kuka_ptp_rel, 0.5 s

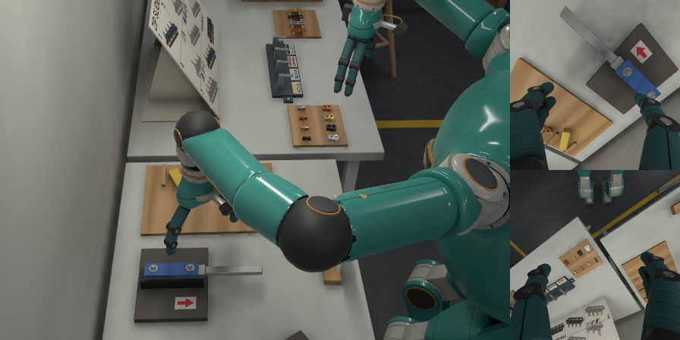R joints 126 50 -50 113 116 -111 10, 368 -53 242, 0 0 -100, 0 100 0, 126, tips 0 -75 146, 12 74 147, -12 74 147. L joints 140 94 -113 105 -73 79 102, 491 365 93, 0 0 -100, 37 93 0, 118, tips 0 68 146, 12 -67 147, -12 -67 147. Torso joints 363. Camera 79 996 971, 32 -65 -69, -88 -47 3

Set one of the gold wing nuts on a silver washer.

L: PTP_REL {A1 -0.59, A2 -3.75, A3 1.26, A4 0.75, A5 0.52, A6 -0.92, A7 3.82}
L: GRIP(105.6)
L: SET_thumb({thumb_x 0.0, thumb_y -6.1, thumb_z 0.3})
L: SET_index({index_x 0.0, index_y 8.4, index_z 0.2})
L: SET_middle({middle_x 0.0, middle_y 8.5, middle_z 0.2})
